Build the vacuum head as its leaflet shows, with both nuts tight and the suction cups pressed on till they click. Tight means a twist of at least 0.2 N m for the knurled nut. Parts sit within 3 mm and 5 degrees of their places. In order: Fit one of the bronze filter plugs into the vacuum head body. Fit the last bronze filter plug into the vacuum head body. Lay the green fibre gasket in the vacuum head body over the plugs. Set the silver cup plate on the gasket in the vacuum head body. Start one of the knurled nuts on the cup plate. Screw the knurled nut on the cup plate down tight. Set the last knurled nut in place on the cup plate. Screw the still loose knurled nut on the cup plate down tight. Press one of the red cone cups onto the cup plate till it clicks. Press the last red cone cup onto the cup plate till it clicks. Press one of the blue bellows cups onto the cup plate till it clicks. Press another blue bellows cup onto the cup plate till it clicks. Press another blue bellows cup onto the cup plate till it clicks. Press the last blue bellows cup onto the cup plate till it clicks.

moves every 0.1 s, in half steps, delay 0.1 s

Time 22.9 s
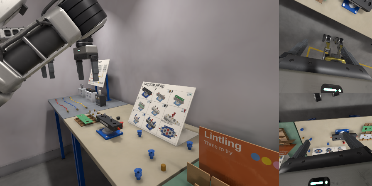C511 R446518412500600500429500570110e468474345 L381517455500600500571500430110e309464451

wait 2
L498498504
L495496506500496497500
L491494511502494496500
L489494515502492496500e481502494
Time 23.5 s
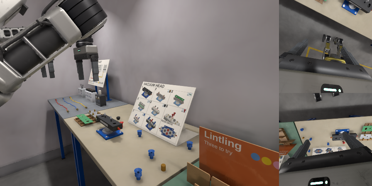C511 R446518412500600500429500570110e468474345 L380516456501600500573499431110e308465451

L486490518503490493500e476502490
L481488521501490492500e470506489
L477488523501488492500e466512490
L475488527502486489500e463514489
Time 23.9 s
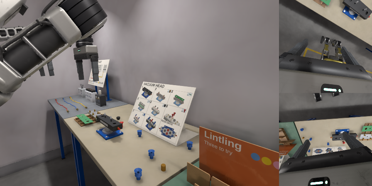C511 R446518412500600500429500570110e468474345 L376514460507600502577496437110e303466450

L472488530502486486500e459518490
L469488532502484486500e456520490
L468488530500484486500e457524489
L466490532500484486500e456530490
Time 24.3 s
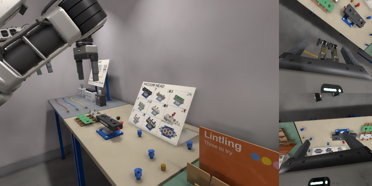C511 R445518412500600500429500570110e468474345 L370511467517599504583488446110e293470447

L466494532498484484500e454536491
L466498529497484482500e455540493
L468500528496484481500e457546494
L473504527496486481500e460550496
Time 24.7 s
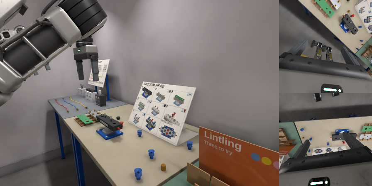C511 R446518412500600500429500570110e468474345 L363510473529596505587476457110e284478446

L476508525496490481500e466554500
L482510523495492479500e472558505
L490512520493492480500e478562511
L498516518493496480500e488558514
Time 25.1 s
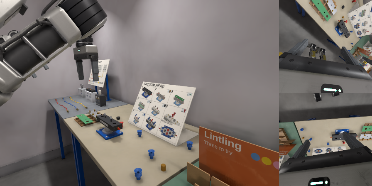C511 R445518412500600500429500570110e468474345 L358512478544590504585460465110e276490446

L508518514492500481500e493560517
L517516510493502483500e503558525
L526514506496504483500e510554527
L536514502496506483500e516550530
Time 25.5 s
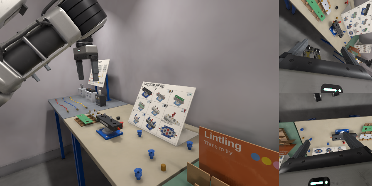C511 R445518412500600500429500570110e468474345 L360515481556583499578446467110e274504450

L542512497494510487500e524544534
L545514487493514493500
L544514476490518497500e537530538
Re500498500 L546512468491520501500e541520537
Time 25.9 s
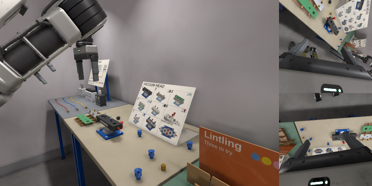C511 R446518412500600500429500570110e468475345 L370518480562578490570439464110e279513457

L544510466493520505500e547510535
Re499498498 L550508460496524508500e552500539
Re498498497 L547506462498524511500e552488534
L538502463501520512500e553482529
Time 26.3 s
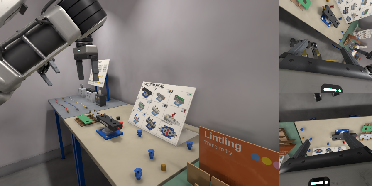C511 R446518412500600500429500570110e468474345 L380520472556579477566440455110e289516465

L535500463504518512500e549476524
L530500466506518515500e547470521
L525496470510516517500e543460516
L520496473512514516500e540458511
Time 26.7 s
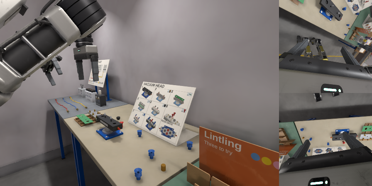C511 R446518412500600500429500570110e468474345 L387520464543586473566449444110e300511471

L515496477513512518500e536454506
L510498480513510518500e534456503
L506498484513508518500e529456499
L499498488514506520500e525452494
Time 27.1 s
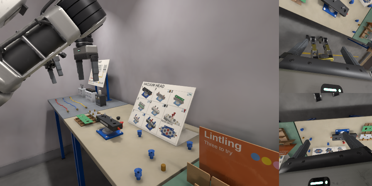C511 R446518412500600500429500570110e468474345 L390520459529593478566464434110e308501473

L497496492514504520500e520452490
L494494495513502518500e517458490
L490494497512500516500e513460488
L490494500513500515500e511462487
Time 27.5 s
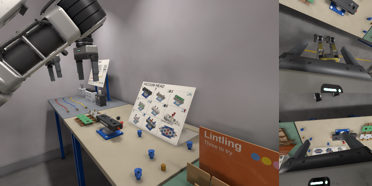C511 R446518412500600500429500570110e468474345 L389519458514598488568481430110e313491471

L491494501512500513500e511466487
L491494501509498513500e508470487
L492494503507498510500e506476488
L492494503507498507500e503480490
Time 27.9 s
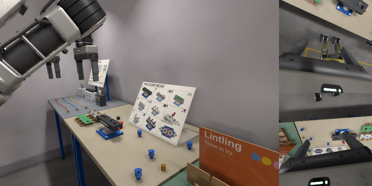C511 R446518412500600500429500570110e468474345 L387517458504600496570494429110e315483468

L494496502506498505500e503482490
L496498501505498504500
L498498501502500503500
hold
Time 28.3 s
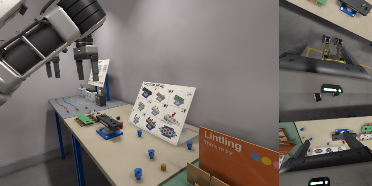C511 R446518412500600500429500570110e468474344 L386517458501600500571500430110e316480466

L500500500
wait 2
B502500500
B510500500
B524500500
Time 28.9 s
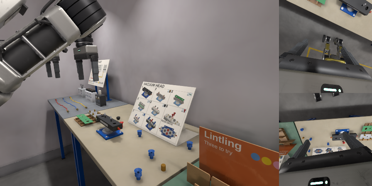C511 R446518412500600500429500570110e468474345 L386516458500600500571500430110e316480466

B538500500
B549500500
B556500500
B560500500
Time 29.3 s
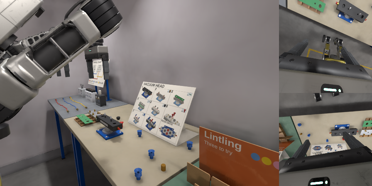C511 R456518423500600500429500570110e479474355 L396517469500600500571500430110e327480477

B560500500
B557500499
B551500499
B542500500
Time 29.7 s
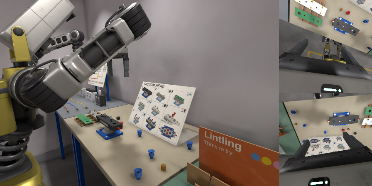C511 R475518442500600500429500570110e497474374 L415517488500600500571500430110e345480496

B530500500
B516500500
hold
hold
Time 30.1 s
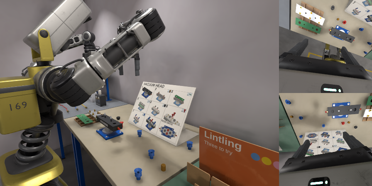C511 R485518452500600500429500570110e507474384 L425517498500600500571500430110e355480506

hold
hold
hold
hold
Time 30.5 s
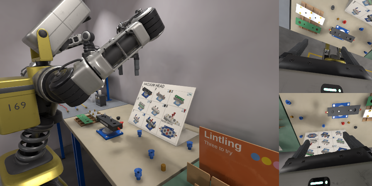C511 R484518451500600500429500570110e507474384 L424517498500600500571500430110e355480506

hold
R509518481500500500460 L513526501500498500460
R519540462498498501460 L526556501500496500460
R531560444497496502460 L539582499500490500460
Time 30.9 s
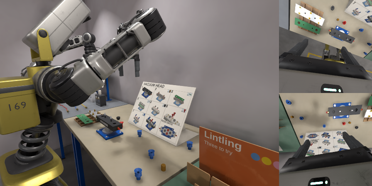C511 R485520449500600500429500570092e508475382 L426521498500600500572500430095e356480506

R536572430496494505460 L547598501500482500460
R538578422495492506468e534546424 L548606502500478500466e545516515
R539578421493492505500e525546425 L551608503500476500500e550516511
R539578421492490506500e521552429 L550608501502472499500e555524512
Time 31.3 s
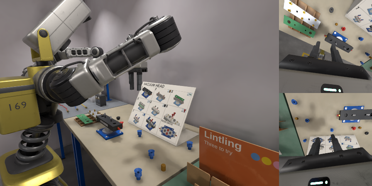C511 R493536433497600497425500566036e516484368 L436542498499600500581500441036e364484510

R540580422490490507500e516554430 L551610503502470499500e560530511
R539578423490490507500e510552431 L551610503499470498500e564534511
R538578422492488506500e504552433 L551608503499472498500e566538507
R538578422492488506500 L548608502502474499500
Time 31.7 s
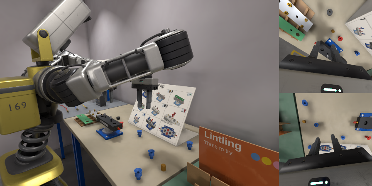C511 R502554416492599490420500560036e519495353 L447566499499600499592500460036e378491512

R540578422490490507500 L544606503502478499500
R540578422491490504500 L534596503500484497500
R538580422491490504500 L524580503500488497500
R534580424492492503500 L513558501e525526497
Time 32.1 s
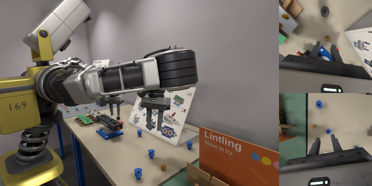C511 R511571399489598483416500553036e518507338 L456589499500600499596500473036e391501513

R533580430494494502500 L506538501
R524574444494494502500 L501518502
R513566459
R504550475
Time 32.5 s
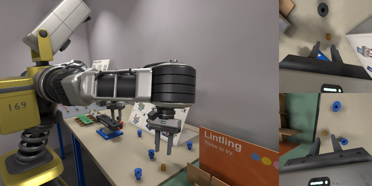C511 R517589385487597478413500549036e514514329 L457596499500600500597500475036e395506512

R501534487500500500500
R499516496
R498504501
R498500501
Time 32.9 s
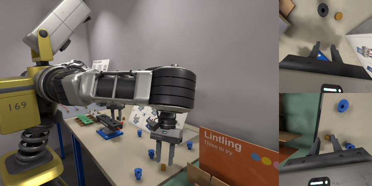C511 R517595382487597477413500549036e514516328 L457596499500600500597500475036e395506512

hold
L501498502
L501484504500498500500
L505472511500494500500
L513472528500476500500
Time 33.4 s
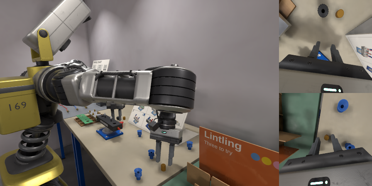C511 R517595382487597477413500549036e514516328 L457594499500600500597500476036e394505512

L520480545500456500500
L524488551500446500500
L522498548500446500500e518504494
L519512543500458500500e518510494
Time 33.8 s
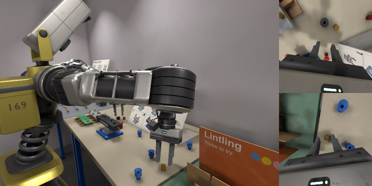C511 R517595382487597477413500549036e514516328 L461589508500600500600500504036e395505512

L517524537500472500500e521520495
L510528520500486500500
L503526508
L500514503
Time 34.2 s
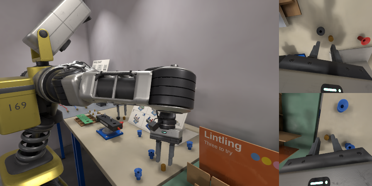C511 R517595382487597477413500549036e514516328 L464594515500600499596500527036e399508511

L500506500
hold
hold
L501480502500494500500
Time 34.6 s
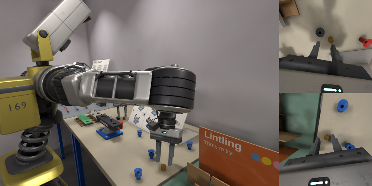C511 R517595382487597477413500549036e514516328 L464596516500600500596500527036e399509511

L503464505500484500500
L506468513500462500500
L510486520500442500500
L510506520500440500500e518504494
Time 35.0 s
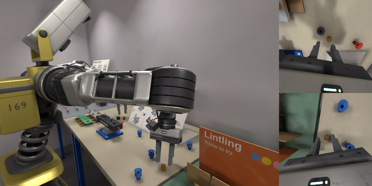C511 R517595382487597477413500549036e514516328 L465590518500600500589500546036e399507511

L507522517501448502500e521508492
L505526511500470500500
L502524503500490500500
L500516500
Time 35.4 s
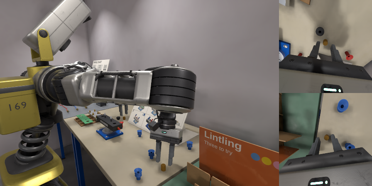C511 R517595382487597477413500549036e514516328 L467594521500600500570500571036e402509510

hold
hold
hold
L500504497
L500512497
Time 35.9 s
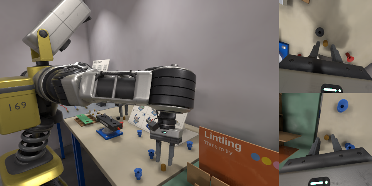C511 R517595382487597477413500549036e514516328 L467596521500600500570500571036e403510510

L500520497e495524503
L500522500
L498514501
hold
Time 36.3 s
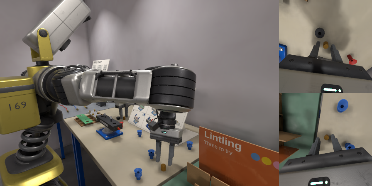C511 R517595382487597477413500549036e514516328 L467600520500600500570500571036e402514510

hold
L500500500
L500500500500500500464
hold
hold
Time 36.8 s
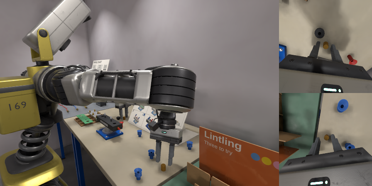C511 R517595382487597477413500549036e514516328 L467600520500600500570500571036e402514510

hold
L500496500
L500472500500506500500
L497446495500516500500
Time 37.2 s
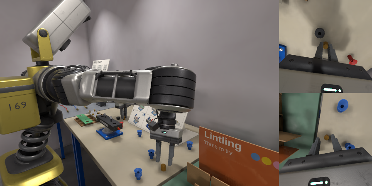C511 R517595382487597477413500549036e514516328 L467599520500600500570500571017e402514510

L483432476500540500500
L465432454500566500500
L453440440500582500500e445454512
L448452434498590501500e447460508
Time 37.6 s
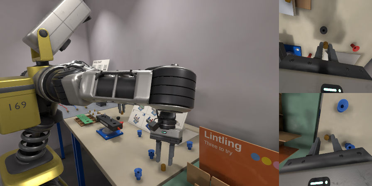C511 R517595382487597477413500549036e514516328 L463586515500600501588500547017e395506512

L448460434498592501500e453470506
L449462436498594501500e456476504
L448460434498594501500
L448462431500590503500
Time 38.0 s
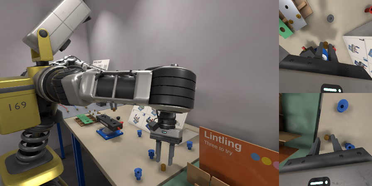C511 R517595382487597477413500549036e514516328 L452576501501600500598499480017e384498514

L450466433500578503500
L454476439498564501500
L467502457498546501500e484494502
L479530473498530501500
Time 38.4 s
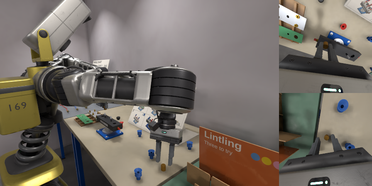C511 R517595382487597477413500549036e514516328 L441569487500600500570500428017e377496514

L491540487498514501500
L497534495500504500500
L500518500
L500506500
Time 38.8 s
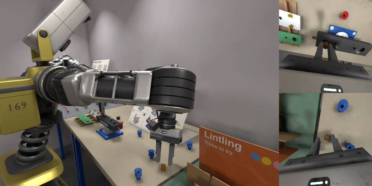C511 R517595382487597477413500549036e514516328 L438576483500600500559500419017e377498515

hold
hold
hold
R498504501 L500504500
R497510502 L500508500
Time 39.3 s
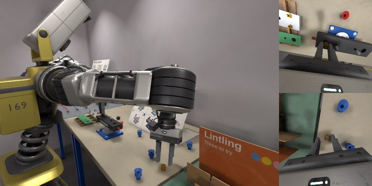C511 R517595382487597477413500549036e514516328 L438577483500600500559500419017e378498515

R497518502 L500512500
R498520501 L500514500
R500514500 L500510500
hold
